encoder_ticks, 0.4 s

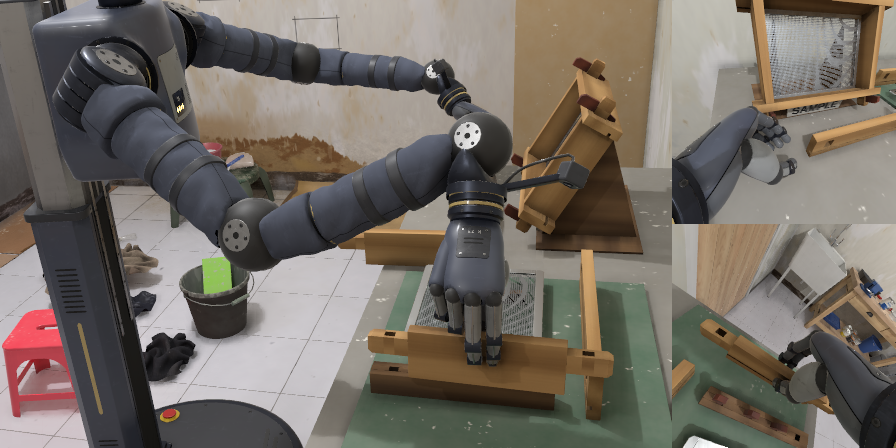R joints 52 33 -4 64 -14 -111 73, 570 -578 939, 1 0 -100, -21 -98 0, 11, tips 15 35 124, 23 61 125, 6 61 125, -10 41 57, -21 41 51. L joints 60 42 -64 68 -77 44 -172, 665 174 878, -14 -63 -76, -98 21 0, 24, tips 15 -28 124, 21 -67 125, 4 -67 125, -13 -67 122, -28 -69 109. Torso joints 663. Camera 472 -1287 1413, -7 91 -41, 100 4 -8
2640,2423,2003,2775,1885,782,2879,11,15,35,124,23,61,125,6,61,125,-10,41,57,-21,41,51,2734,2522,1319,2826,1174,2549,92,24,15,-28,124,21,-67,125,4,-67,125,-13,-67,122,-28,-69,109,663

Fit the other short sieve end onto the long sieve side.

2595,2432,2006,2917,1927,745,2786,0,17,54,117,23,51,122,5,51,121,-10,42,56,-21,41,51,2733,2523,1319,2827,1174,2549,92,24,15,-27,124,21,-67,125,4,-66,125,-13,-67,122,-28,-69,109,663
